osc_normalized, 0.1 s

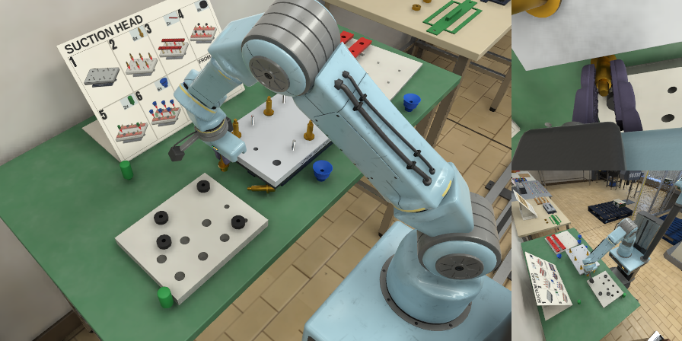R 557 53 72, 0 -20 -98, -100 0 0, 12. Base. Camera 23 507 769, 47 -50 -73, -73 -68 0

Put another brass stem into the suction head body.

[-0.004, -0.007, 0.131, 0.000, 0.000, 0.000, 1.00, 0.000, 0.000, 0.000]
